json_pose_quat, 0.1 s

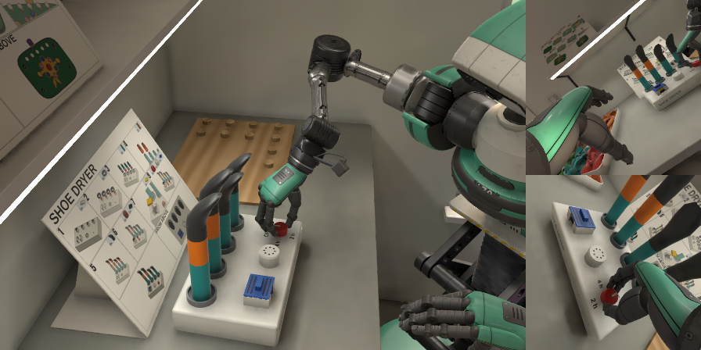R 526 -211 79, -3 0 -100, 100 -4 -3, 24, tips 15 27 124, 24 66 125, 7 66 125, -10 43 56, -22 42 50. L 553 245 201, 41 -46 -79, -52 59 -62, 96, tips 15 12 123, 21 -106 124, 4 -106 125, -13 -107 122, -28 -104 102. Base. Camera 1035 565 806, -43 -72 -54, -86 51 1
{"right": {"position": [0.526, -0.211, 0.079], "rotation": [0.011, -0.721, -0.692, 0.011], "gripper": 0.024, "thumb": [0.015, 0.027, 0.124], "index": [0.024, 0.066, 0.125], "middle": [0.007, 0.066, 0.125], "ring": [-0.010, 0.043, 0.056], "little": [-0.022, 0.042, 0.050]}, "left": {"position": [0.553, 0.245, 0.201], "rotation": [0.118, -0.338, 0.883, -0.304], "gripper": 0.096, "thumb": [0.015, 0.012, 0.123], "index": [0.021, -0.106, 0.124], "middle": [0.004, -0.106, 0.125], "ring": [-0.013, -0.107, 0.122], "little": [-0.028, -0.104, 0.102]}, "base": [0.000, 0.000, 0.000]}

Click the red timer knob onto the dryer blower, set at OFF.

{"right": {"position": [0.526, -0.211, 0.078], "gripper": 0.009, "thumb": [0.017, 0.048, 0.118], "index": [0.023, 0.055, 0.122], "middle": [0.006, 0.056, 0.122], "ring": [-0.010, 0.043, 0.055], "little": [-0.021, 0.041, 0.051]}}
